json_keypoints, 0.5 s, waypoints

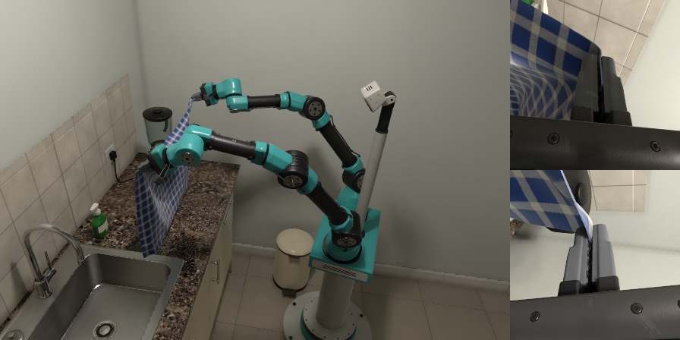R 820 37 1405, 92 18 -34, 33 7 94, 2. L 713 627 1396, 87 16 -47, 47 8 88, 2. Camera 13 1561 2135, 26 -80 -55, -94 -34 5
{"right": {"points": [708.9, 15.9, 1446.2, 816.1, 36.2, 1395.0, 823.5, 37.6, 1415.6]}, "left": {"points": [609.3, 608.3, 1453.0, 718.5, 627.8, 1406.0, 708.3, 626.0, 1386.5]}}

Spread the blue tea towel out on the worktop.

{"right": {"points": [750.5, 22.6, 1436.2, 858.9, 42.8, 1387.9, 865.3, 44.1, 1406.8]}, "left": {"points": [647.7, 615.3, 1444.0, 759.1, 636.1, 1403.4, 751.0, 634.6, 1385.2]}}
